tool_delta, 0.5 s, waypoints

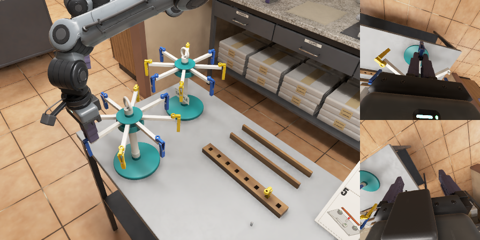R -372 570 961, -9 100 -3, -39 0 92, 94. L -250 567 550, 2 100 3, -69 -1 73, 12. Base. Camera 1594, 0 68 73, 100 0 0

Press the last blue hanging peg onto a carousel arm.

R500500500 L499500509500500500488 B500500500
